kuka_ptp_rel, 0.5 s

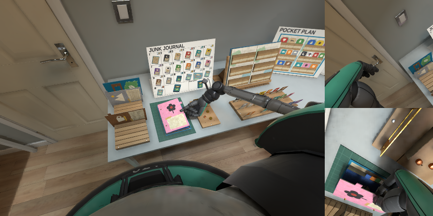R joints 28 59 -53 83 110 -65 94, 397 -218 24, 0 98 -20, -14 -20 -97, 0, tips 15 42 124, 17 54 126, 6 45 63, -10 42 56, -22 41 51. L joints 104 70 -57 115 86 -102 43, 407 274 507, 0 0 -100, -100 0 0, 96, tips 15 12 123, 21 -106 124, 4 -106 125, -13 -107 122, -28 -104 102. Torso joints 357. Base. Head -14 54. Camera 83 -18 577, 54 -14 -83, -25 -97 1

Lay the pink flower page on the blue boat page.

R: PTP_REL {A1 0.00, A2 -0.29, A3 -0.04, A4 -0.45, A5 -0.06, A6 -0.02, A7 -0.24}
R: SET_thumb({thumb_x 2.1, thumb_y -0.4, thumb_z 0.1})
